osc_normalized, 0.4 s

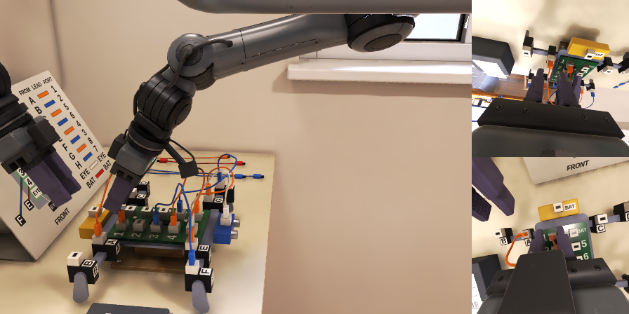R 315 285 123, 8 47 -88, 99 -17 0, 26. L 263 353 166, -6 -52 -85, 99 -13 0, 26. Base. Camera -409 92 504, 92 -2 -38, -2 -100 0

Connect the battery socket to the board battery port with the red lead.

[-0.019, -0.124, 0.106, 0.000, 0.000, 0.000, 0.45, 0.067, -0.004, 0.000, -0.002, 0.000, 0.015, 0.45, 0.000, 0.000, 0.000]
